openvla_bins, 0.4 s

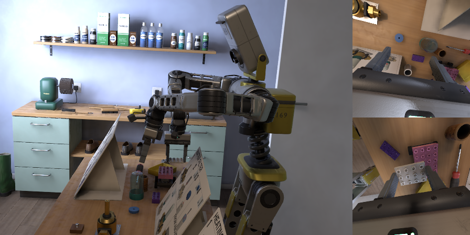R -1 182 1718, -5 97 23, -100 -4 -8, 63. L -125 143 1492, -29 93 22, -1 -24 97, 90. Base. Camera 706, 6 -97 -23

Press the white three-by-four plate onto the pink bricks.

99 143 138 128 135 132 122 128 128 128 128 128 128 209 128 128 128
